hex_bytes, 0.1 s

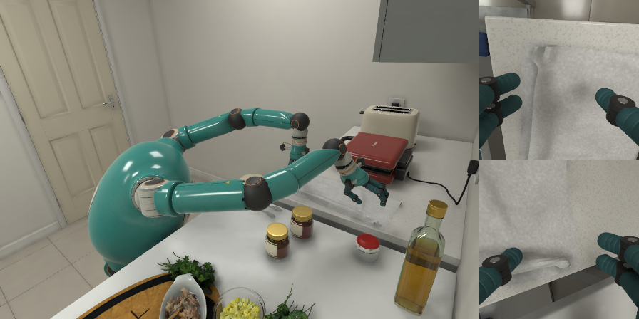R 407 542 762, 57 82 -4, 59 -44 -67, 69, tips 0 -43 144, 12 43 145, -12 43 145. L 206 552 979, 0 100 0, 63 0 77, 69, tips 0 43 144, 12 -44 145, -12 -43 145. Camera 614, -3 43 90, 100 7 0

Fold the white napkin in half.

8027C17FB8027F595771C8008008008008008008008008007DF806810800800800722800800800800800800800800800
